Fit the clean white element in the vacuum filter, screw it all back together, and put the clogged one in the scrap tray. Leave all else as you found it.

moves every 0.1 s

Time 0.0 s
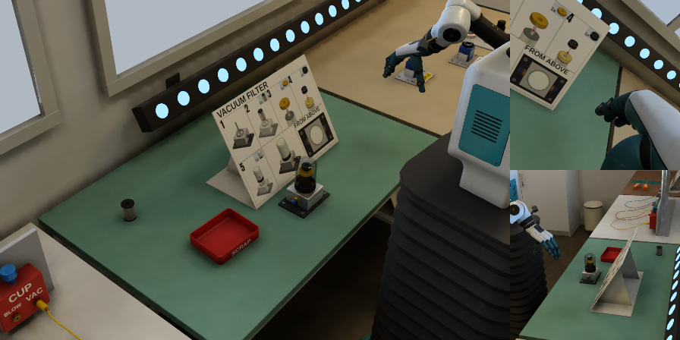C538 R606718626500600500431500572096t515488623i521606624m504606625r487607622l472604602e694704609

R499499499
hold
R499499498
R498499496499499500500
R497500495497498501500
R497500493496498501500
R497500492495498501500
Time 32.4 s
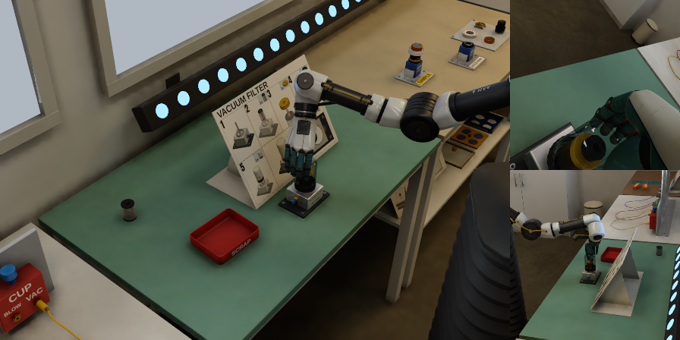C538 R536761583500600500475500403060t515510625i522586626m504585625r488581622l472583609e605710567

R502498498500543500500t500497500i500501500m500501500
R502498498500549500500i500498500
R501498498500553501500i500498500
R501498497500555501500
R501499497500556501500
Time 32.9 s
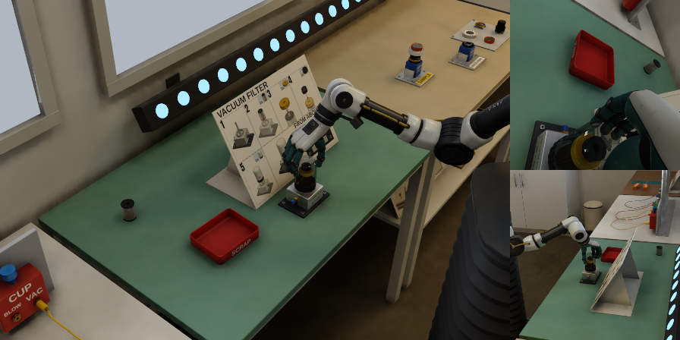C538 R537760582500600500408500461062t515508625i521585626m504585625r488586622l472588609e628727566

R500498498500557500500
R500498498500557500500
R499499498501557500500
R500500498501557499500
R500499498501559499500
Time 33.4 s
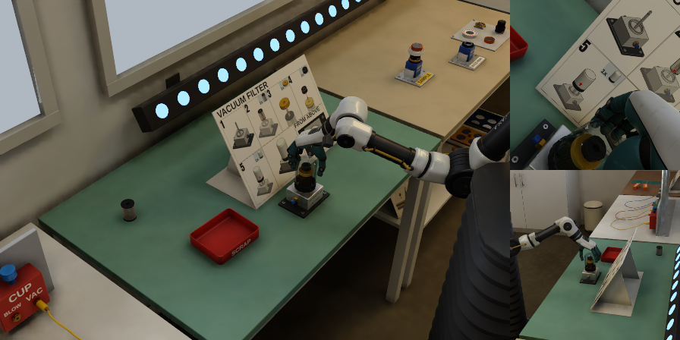C538 R537760582500600499418501558062t516508625i521585626m504585625r488586622l472588609e630735544

R499499498501562499500
R499498498501561499500
R499498498501560499500
R499498498501559498500
R499498499501560498500
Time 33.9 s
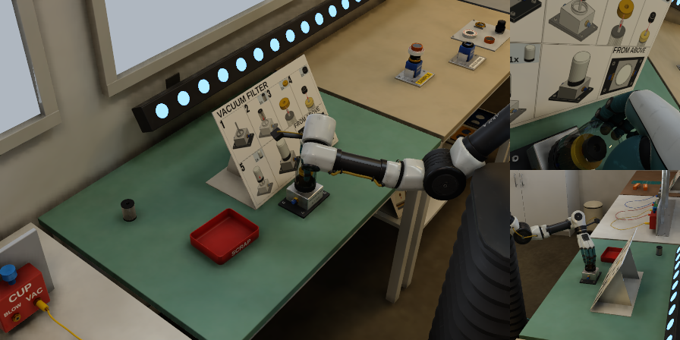C538 R537761582499600499512501599062t516508625i521585626m504585625r488586622l472588609e612727532

R499497499501557499500
R500497499500552499500t499506500i500495500m500494500r500494500l500494500
R501496499500533499500t500502500i500499500m500499500
R502496499500516499500t500508500i500496500m500498500
Rt501513498i500494499m500498499
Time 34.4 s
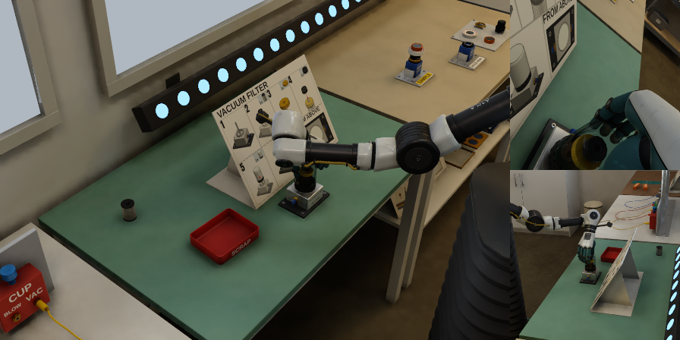C538 R536761582500600500568500573054t515513625i521583626m504583625r488580622l472582609e595711537

Rt501520497i499489499m500494499r500497500l500498500
Rt501518497i499489499m500494499l500497500
Rt501519497i499487499m500493499r500495500l500495500
R501497499500497500500m501493499
R501497499500480500500
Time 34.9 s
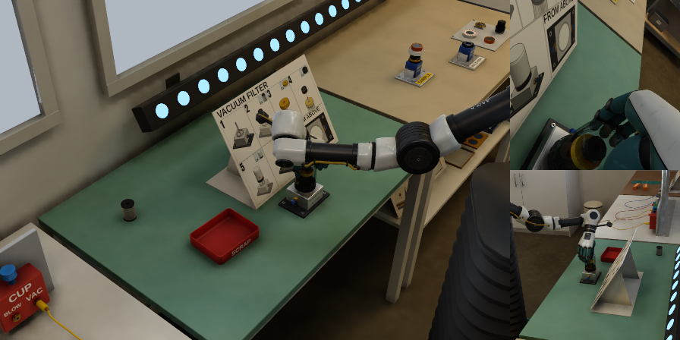C538 R536761582500600500565500576050t516516624i521581625m504580625r488575622l472577609e595711537

R501497498500462500500
R501497498500449501500
R501497499500444501500
R501497499501441500500
R501497499501440500500
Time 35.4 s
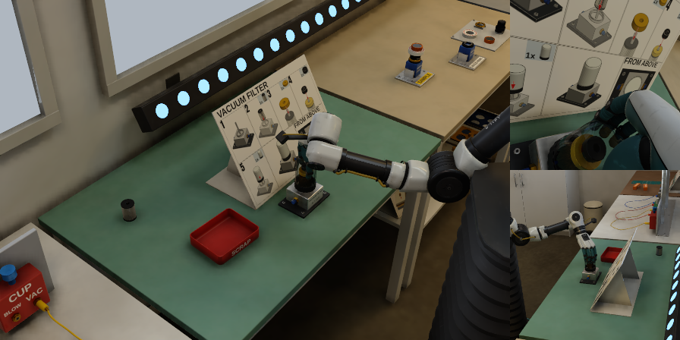C538 R537761582501600500476500597050t516516624i521581626m504580625r488574622l472576609e615729532

R501497499500440500500
R501497500500439501500
R501496500500439501500
R501496499500441500500t500520496m500494499
R500496499500442500500
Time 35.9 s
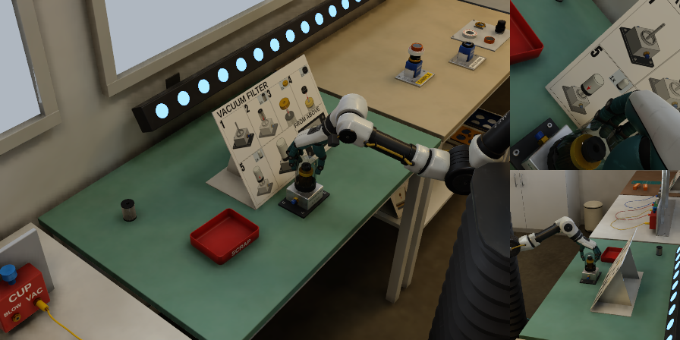C538 R537760582501600500403501526050t516516624i521581626m504580625r488574622l472576609e631735547

R500496499499443500500
R500496499499444500500
R500496500499443500500
R500495500499444500500
R500495500499444500500
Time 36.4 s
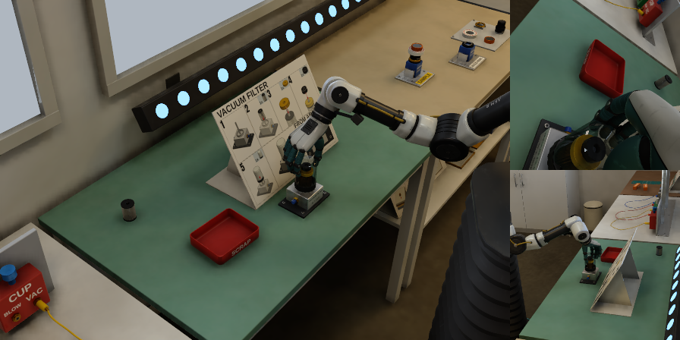C538 R537760582500600501427501432050t515516624i521581626m503580625r488574622l472576609e626725567

R500495499499445500500
R500495499499451499500
R500495499500458499500
R502497498500464499500
R502497498500473499500
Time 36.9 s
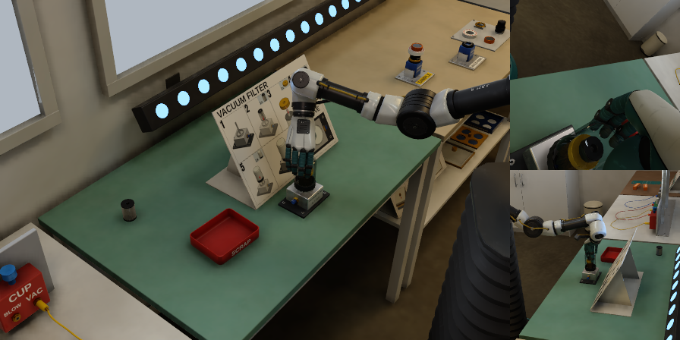C538 R536760582500600500496500400050t515516624i521581626m503580625r488574622l472576609e603707567

R502497498500486499500
R502497499
hold
hold
hold
hold
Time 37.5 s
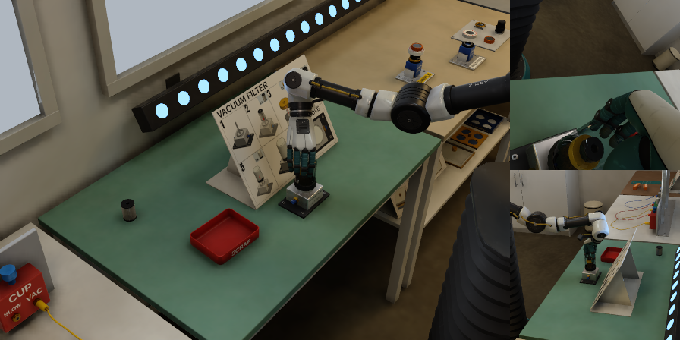C538 R537759583500600500503500400050t515516624i521581626m503580625r488574622l472576609e598702566

R502497498
R502497498
hold
hold
R501488499500504500500
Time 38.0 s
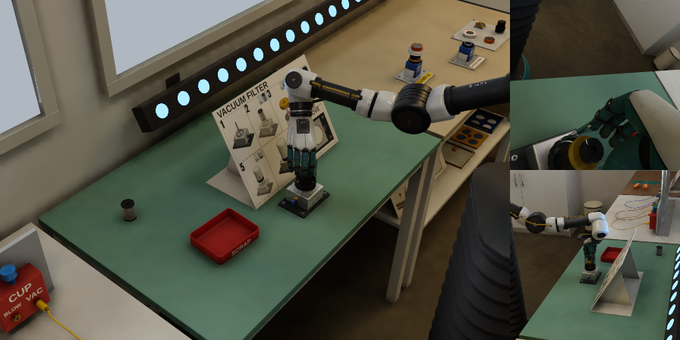C538 R537759582500600500503500400050t515516624i521581626m503580625r488574622l472576609e599703566

R501476499500508500500
R501464499500512501500
R502458498500515500500
R502455496500517500500
R500458490500519500500
